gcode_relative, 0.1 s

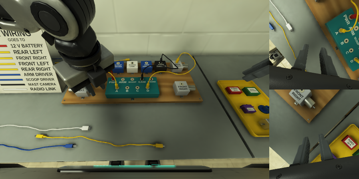R 363 -395 201, 16 26 -95, 84 -54 0, 21. L 301 116 205, 13 13 -98, 72 -70 1, 26. Base. Head 0 53. Camera 114 0 450, 60 0 -80, 0 -100 0

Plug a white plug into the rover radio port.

T2 G91 G1 X-5.4 Y13.2 Z-0.3 A-2.4 B2.0 C2.3 S25.8
